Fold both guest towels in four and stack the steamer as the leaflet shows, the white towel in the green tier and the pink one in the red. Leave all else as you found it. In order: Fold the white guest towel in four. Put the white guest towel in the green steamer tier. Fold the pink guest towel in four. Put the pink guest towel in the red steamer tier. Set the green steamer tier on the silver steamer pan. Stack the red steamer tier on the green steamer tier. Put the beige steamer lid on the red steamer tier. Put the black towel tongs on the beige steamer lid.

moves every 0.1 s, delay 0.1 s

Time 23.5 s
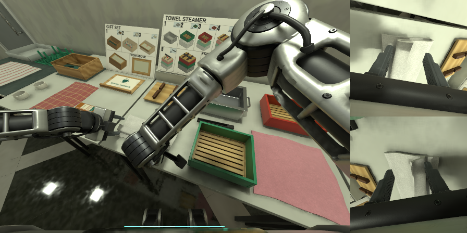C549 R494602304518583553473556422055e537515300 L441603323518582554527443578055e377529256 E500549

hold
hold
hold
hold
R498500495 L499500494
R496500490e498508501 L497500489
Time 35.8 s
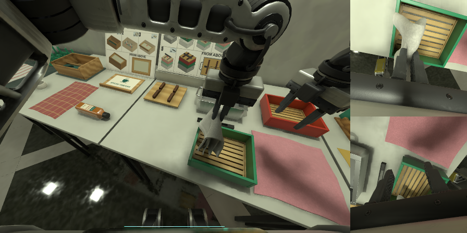C549 R586567303500600500527500404055e630522247 L532564302500600500594500466009e461501297 E500549

hold
hold
hold
hold
hold
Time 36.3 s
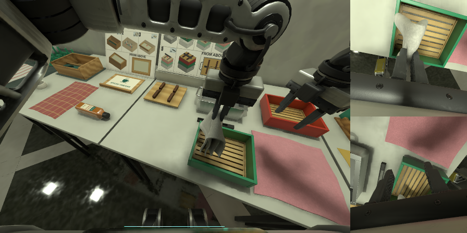C549 R586567303500600500527500404055e630522247 L532564302500600500594500466009e461501297 E500549

hold
hold
hold
hold
hold
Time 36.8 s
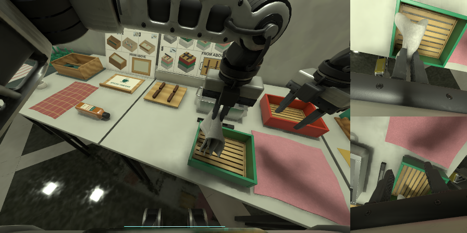C549 R586567303500600500527500404055e630522247 L532564302500600500594500466009e461501297 E500549

hold
hold
hold
hold
hold
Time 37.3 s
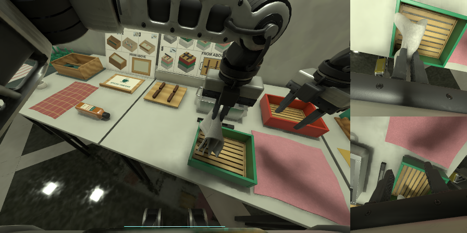C549 R586567303500600500527500404055e630522247 L532564302500600500594500466009e461501297 E500549

hold
hold
hold
hold
hold
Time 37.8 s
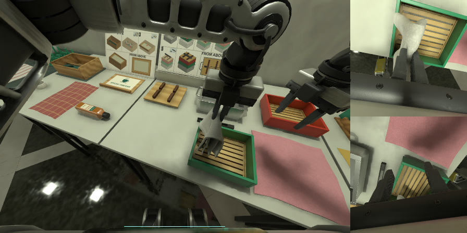C549 R586567303500600500527500404055e630522247 L532564302500600500594500466009e461501297 E500549

hold
hold
hold
hold
hold
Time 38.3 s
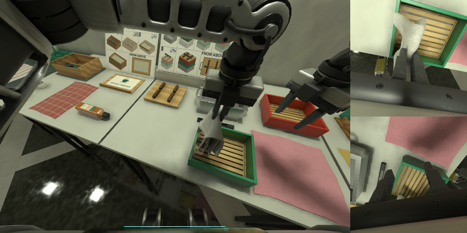C549 R586567303500600500527500404055e630522247 L532564302500600500594500466009e461501297 E500549

hold
hold
hold
hold
L499500500500499500500 B500500499
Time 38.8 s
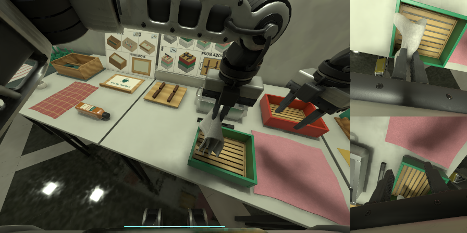C549 R586567303500600500527500404055e630522247 L532564302500600500594500466009e461501297 E500549

R501500499 B500500497
R502500498 B500500496
R502500498500501500500 L499500501 B500500495
R502500498 L497500501500499500500 B500500493
L496500501 B500500492
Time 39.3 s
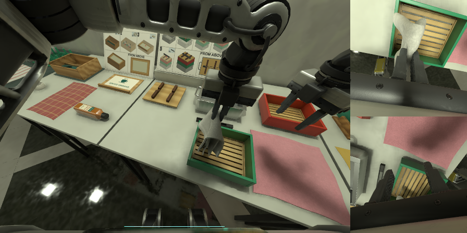C549 R586567303500600500526500403055e630523246 L532564302500600500594500467009e460501297 E500549

R502499498 L497500501500499500500 B500500491
R502499498500501500500 L496500502500498500500 B500500489
R502500498 L494500502500498500500 B500500488
L494499502500498500500 B500500487
R501500499 L493499502500498500500 B500500486
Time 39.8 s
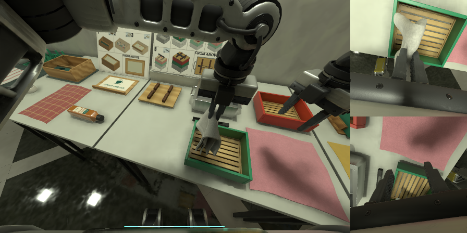C549 R587567302500600500525500403055e630523245 L529564303500600500595500469009e458500297 E500549

R502500498500501500500 L492500502500498500500 B500500485
R502500498 L492500503500497500500 B500500484
R501500499 L491500503500497500500 B500500483
R501500499 L490500502500497500500 B500500481
R501500498 L490500502500496500500 B500500480
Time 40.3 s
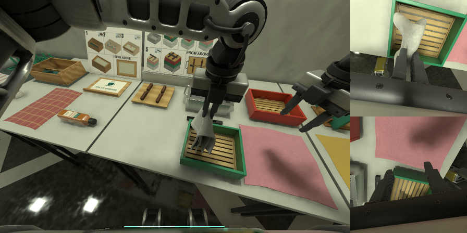C549 R588567301500600500524500403055e631524244 L525564304500600500597500474009e454500298 E500549

R501500498500501500500 L489500503500496500500 B500500480
R501500499 L488500503500496500500 B500500480
L488500503500496500500 B500500479
R501500499 L488500503500496500500 B500500478
L487500502500496501500 B500500477
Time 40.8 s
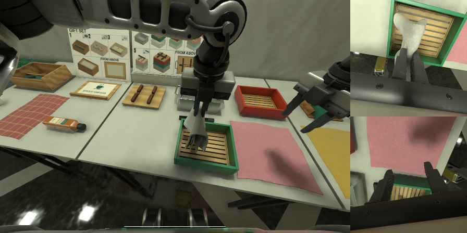C549 R589567300500600500523500403055e631524243 L519564306500600501598500482009e448499298 E500549

R501500499 L486500502500496500500 B500500477
L486500501500496500500 B500500477
L486500501500496500500 B500500477
R501500500 L486500502499496500500 B500500476
R501500499500501500500 L486500502499495500500e487496497 B500500476
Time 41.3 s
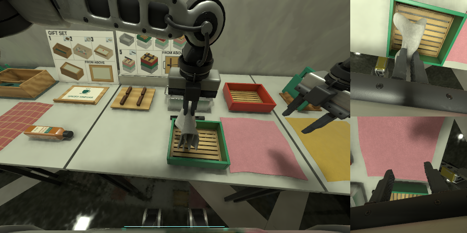C549 R589567300500600500523500403055e631524242 L511564307500600501599500489009e440499297 E500549

L485500501500495500500 B500500476
L485499500500495500500 B500500476
L485500500500496500500 B500500476
L485500500500496501500 B500500476
L485500500500495501500 B500500476
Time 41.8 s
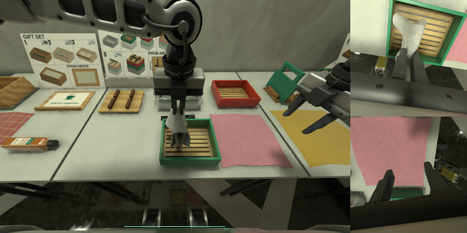C549 R589567299500600500522500403055e631524242 L503564307500600500600500499009e432498296 E500549

L485500500500495500500 B500500476
L485500500500496500500 B500500477
R499500501 L485500499500495500500 B500500478
L486500499500495500500 B500500478
R499500501500499500500 L486499499500496500500 B500500478
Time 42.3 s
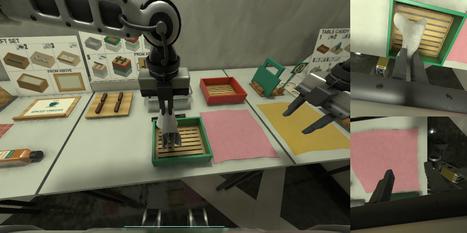C549 R589567300500600500522500403055e631524242 L494564307500600500600500508009e425498294 E500549

L487499498500496500500 B500500479
L487500498500496500500 B500500480
R499500501 L487500498500496500500 B500500481
L487500498500496500500 B500500482
R499500501 L488500498500496500500 B500500483
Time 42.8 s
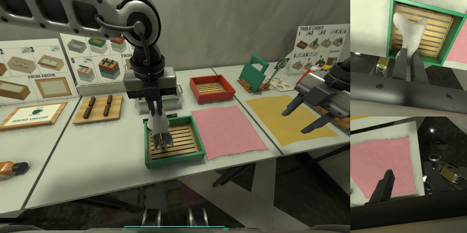C549 R589567300500600500523500403055e631524243 L487564306500600501599500516009e417498291 E500549

R499500501 L489500497499496500500e491497494 B500500484
R499500502500499500500 L490500498500497500500 B500500484
R499500501 L490500498500497500500 B500500485
R499500501 L490500498500497500500 B500500487
R498500502 L491500498500497500500 B500500488
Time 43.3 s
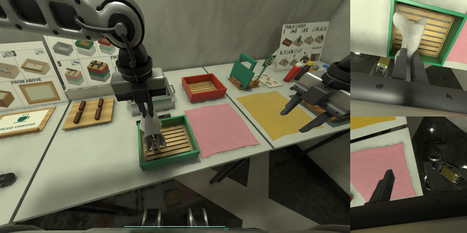C549 R588567301500600500524500403055e631524243 L481564305500600500597500523009e412497288 E500549

R498500502500499500500 L492500498500497500500 B500500489
R498500501 L493500498500498500500 B500500491
R498500502 L494500498500498500500 B500500492
R498500502 L494500498500498500500 B500500493
R499500502 L495500498500498500500 B500500494
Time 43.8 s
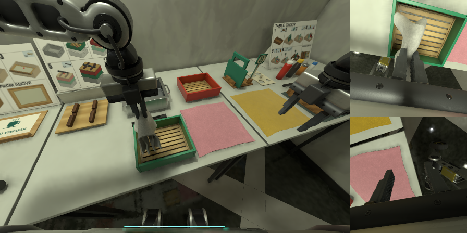C549 R587567302500600500525500403055e630523245 L477565304500600500596500528009e408498285 E500549

R499500501500499500500 L496500499 B500500496
R498500501 L497499499500499500500 B500500497
R498500502 L497499499
R498500502500499500500 L498500500500499500500
R498500502 L498500500
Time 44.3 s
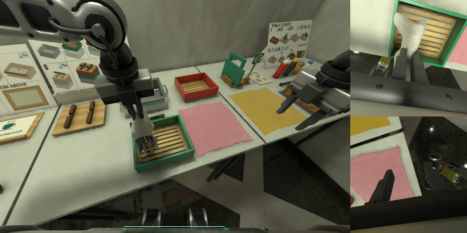C549 R586567303500600500526500403055e630523246 L474564303500600500595500530009e406498284 E500549

hold
hold
hold
hold
hold
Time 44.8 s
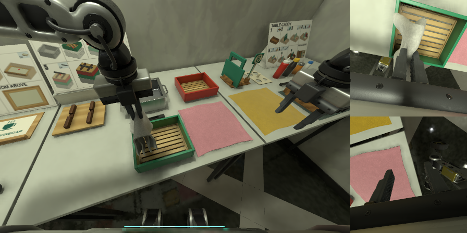C549 R586567303500600500527500404055e630523247 L474564303500600500595500531009e405498284 E500549

hold
hold
hold
hold
hold
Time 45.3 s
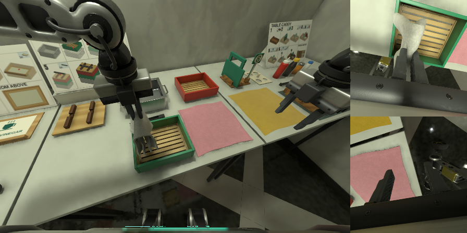C549 R586567303500600500527500404055e630523247 L474564303500600500595500531009e405498284 E500549

hold
hold
hold
hold
hold
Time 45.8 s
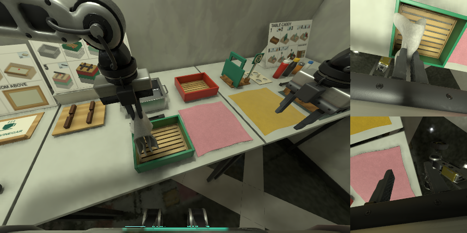C549 R586567303500600500527500404055e630523247 L474564303500600500595500531009e405498284 E500549

hold
hold
hold
hold
hold
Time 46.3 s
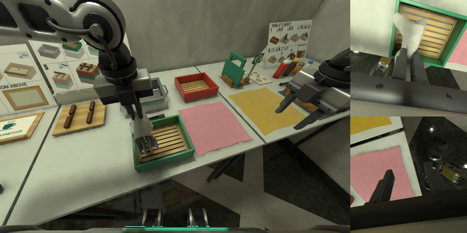C549 R586567303500600500527500404055e630523247 L474564303500600500595500531009e405498284 E500549

L500500500499500503500
L500501501498500506500
L502502502497500510500
L502504501496500513500
L502505501495500515500
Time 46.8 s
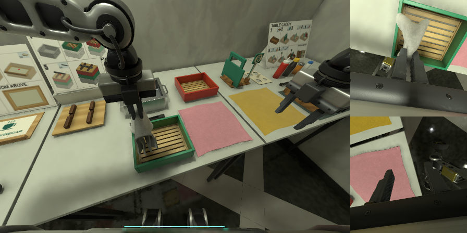C549 R586567303500600500527500404055e630523247 L474565303491600497595509531009e410497286 E500549

L501506501495500515500
L501507501496500514500
L501507501496500514500
L502507501496500514500
L502507501495500514500
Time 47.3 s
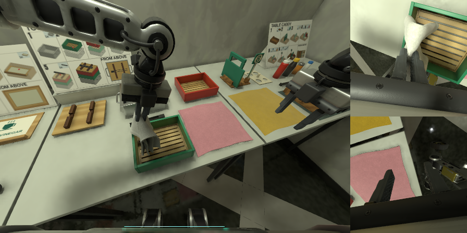C549 R586567303500600500527500404055e630523247 L475568304465593489588537529009e427496294 E500549

L502509501495500514500e532505508
L502511501496500515500
L501513500496500515500
L501514500496500513500
L501512500497500511500
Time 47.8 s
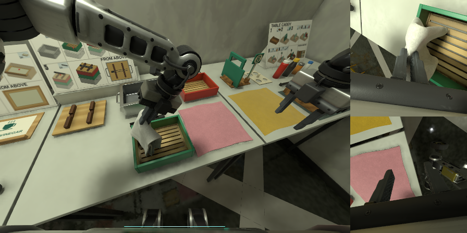C549 R586567303500600500527500404055e630523247 L476574304441578481574562525008e445501299 E500549

L501508500498500508500
L500504500499501504500
hold
hold
hold
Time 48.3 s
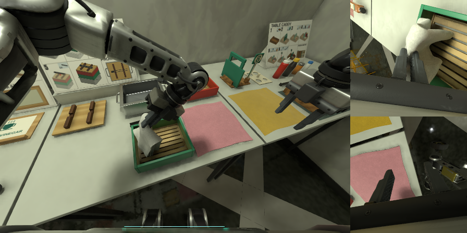C549 R586567303500600500527500404055e630523247 L476578304432570479567571522008e452506300 E500549

hold
L500499500499499501500
hold
hold
hold
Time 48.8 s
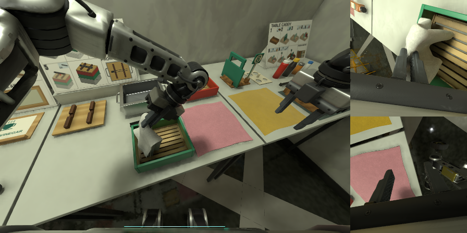C549 R586567303500600500527500404055e630523247 L476578304432570478566572522008e452506300 E500549

hold
L501496500501500497500
L501491500502500493500
L500487500504500489500
L499484499505500485500
L498483499505500484500
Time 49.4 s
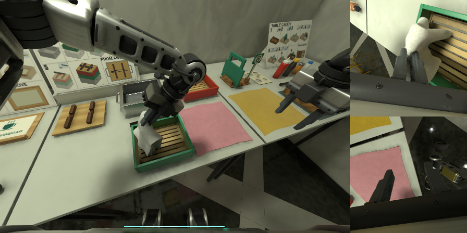C549 R586567303500600500527500404055e630523247 L476574304439577481573564524008e446502299 E500549

L496484499504500484500
L495486499504500484500e463487487
L494487498505500484500
L490487497505500484500
L484488496505500484500
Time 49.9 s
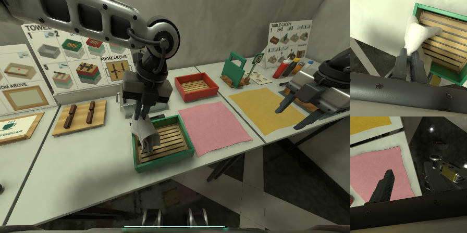C549 R586567303500600500527500404055e630523247 L474566304465593489589536529008e426494292 E500549

L479489494505500484500
L476491492504500485500
L474495491504500488500
L472499491503500491500
L471504490501500494500
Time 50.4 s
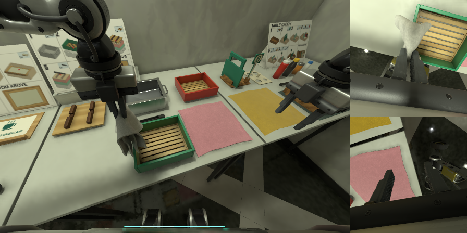C549 R586567303500600500527500404055e630523247 L462561300493600498595507531008e398498278 E500549

L472508490500500497500e472515472
L478508492500500498500e480511477
L484507495
L491509498
L497511499
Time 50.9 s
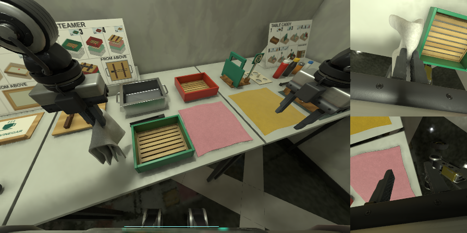C549 R586567303500600500527500404055e630523247 L449564295500600500595500531008e384506264 E500549

L499514500
L499517500
L500519500
L502519501501500500500
L508516502500500501500
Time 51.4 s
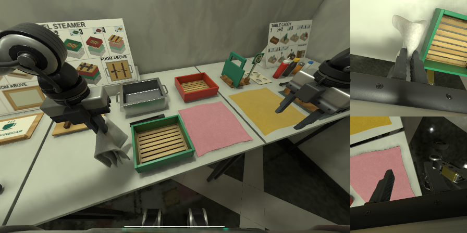C549 R586567303500600500527500404055e630523247 L448572295500600499595501531008e384510265 E500549

L513511503500500502500
L516508505500500502500
L517507505499500502500
L517507505499500502500e520493521
L517507505499500502500
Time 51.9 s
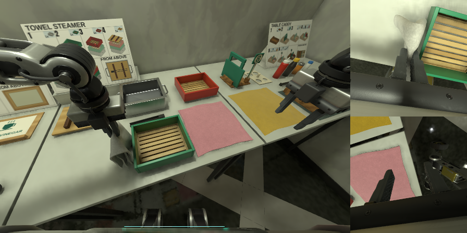C549 R586567303500600500527500404055e630523247 L455579297496600498595505531008e391509275 E500549

L518506505499500503500
L518506505499500504500
L518505505499500504500
L517505506499500503500
L517506506499500503500
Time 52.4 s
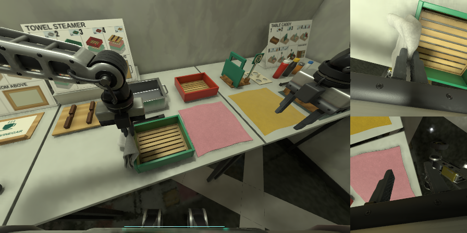C549 R586567303500600500527500404055e630523247 L465583300489599496594512531008e404507286 E500549

L517507505499500504500
L517507506499500504500
L517507507499500504500
L516508506499500504500
L516509506499500504500e525502510
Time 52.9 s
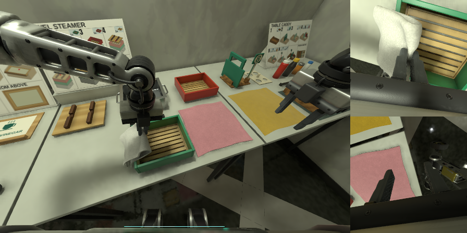C549 R586567303500600500527500404055e630523247 L474586303482598494593519530008e417508295 E500549

L515509506499500503500e525502509
L515508506499500503500e523504508
L516508505500500503500
L517509505500500502500
L517508506499500502500
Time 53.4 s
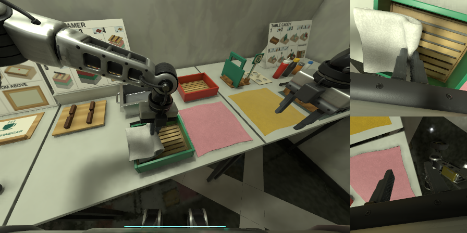C549 R586567303500600500527500404055e630523247 L483591307476597492592526530008e431510300 E500549

L516509506499500502500
L516509506500500502500
L516509506
L516510505
L515509505
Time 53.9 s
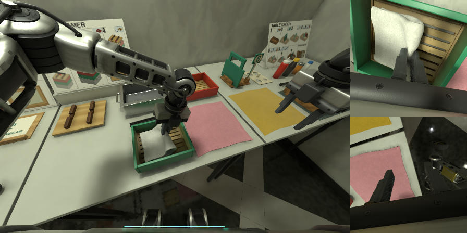C549 R586567303500600500527500404055e630523247 L492596310472596491591529530008e442515302 E500549

L512507504
L508505503
L504503501
hold
hold
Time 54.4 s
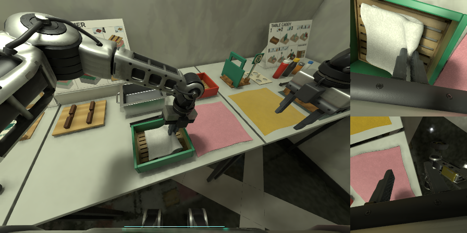C549 R586567303500600500527500404055e630523247 L498600312473596491591529530008e448519303 E500549

L500502500
L501504500500500498500
L502506500501500496500
L503506501502500495500
L503506502502500493500
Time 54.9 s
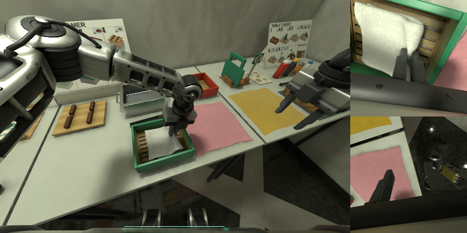C549 R586567303500600500527500404055e630523247 L499602312477597493592525530008e447520303 E500549

L504505502502500492500
L505504502503500492500
L506503502503500492500
L506502502502500492500
L504501501501500494500
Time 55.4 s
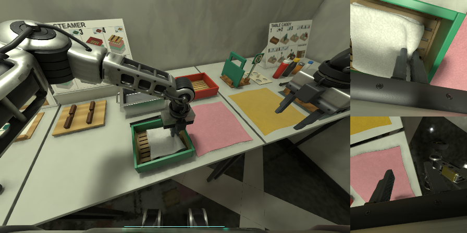C549 R586567303500600500527500404055e630523247 L501604313491600497595510531008e442521303 E500549

L502500500501500497500
L501500500
hold
hold
L499500500500500500515
L497499499500500500518
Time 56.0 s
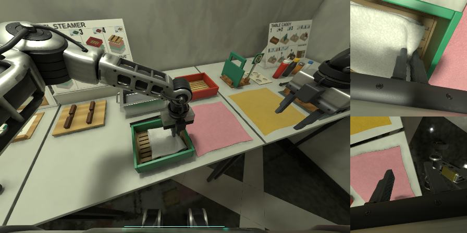C549 R586567303500600500527500404055e630523247 L502604313494600498595506531008e440521303 E500549

L496497498
L496494498500500500504
L497488498
L497483498
L497483500
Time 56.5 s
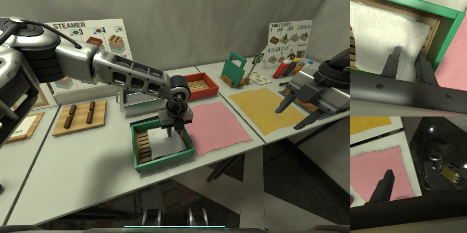C549 R586567303500600500527500404055e630523247 L500601312494600498595506531030e437519303 E500549

L497485500500500499507
L496482500501500498500
L494477501501500497505e487485495
L493476501e486484494
L493477501500500498503
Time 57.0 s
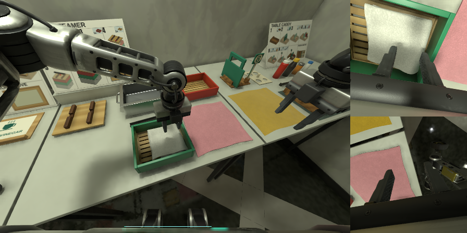C549 R586567303500600500527500404055e630523247 L498591312497600499595503531042e432513301 E500549

L494481500500500498500
L496486501501500499500
L498494500
L500499500
L500500500
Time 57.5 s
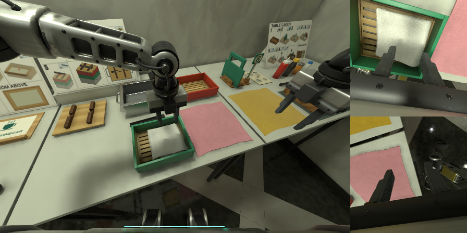C549 R586567303500600500527500404055e630523247 L495582313500600500595500531045e427508298 E500549

hold
L499500500500500500504
L497500499500496499500
L494501497500492499500
L490501495500488500500
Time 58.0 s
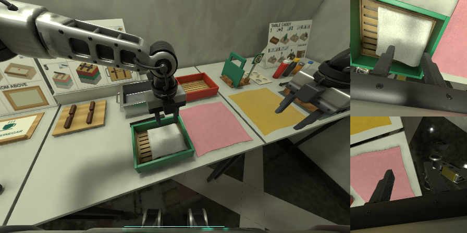C549 R586567303500600500527500404055e630523247 L494582312501600500594499535049e426508298 E500549

L488500494500484501500
L488500493500482500500
L488501493500482500505
L488501494500483500500
L489502494500483500503e491495495
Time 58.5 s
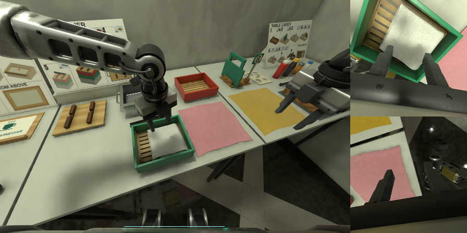C549 R586567303500600500527500404055e630523247 L488582309500600501578500562054e420507296 E500549

L489503494499482500500e492495495
L490503494499482500500
L490503495500483500500
L490502496500483500505
L491503495500482500500
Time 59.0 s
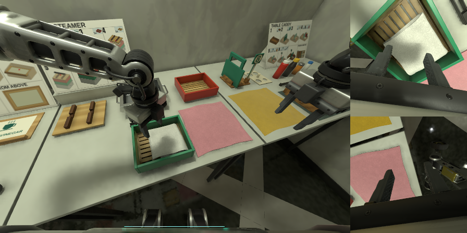C549 R586567303500600500527500404055e630523247 L482584305500600500553500585063e415506293 E500549

L491504495500482500503
L492503494500483500500
L492503494500483500503
L492506495500483500500
L491508495500482500500e495499496
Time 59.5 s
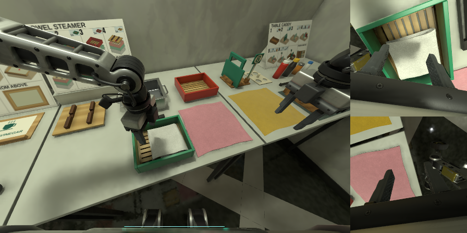C549 R586567303500600500527500404055e630523247 L477586302500600500521500598069e411506291 E500549

L491509494500482500500
L492510495500483500505
L493512495500483500500
L493514495500482500500
L495517497500483500500
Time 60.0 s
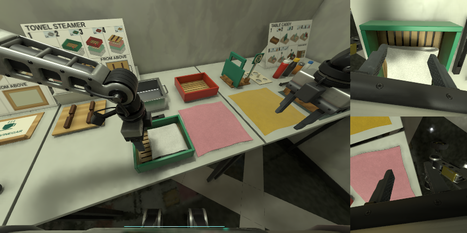C549 R586567303500600500527500404055e630523247 L473591299500600500487500599074e408507289 E500549

L497520499499485500500
L499525500500491500500
L500529500500497500506e508513508
L501526500
L500518500500500500496
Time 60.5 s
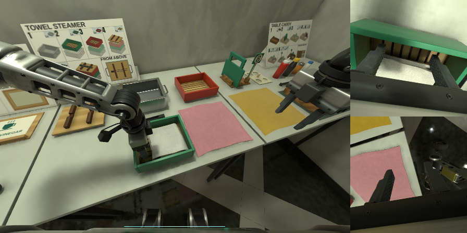C549 R586567303500600500527500404055e630523247 L472605299500600500469500595080e409513292 E500549

L500509500
L500503500
hold
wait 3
L501499501
L503499501
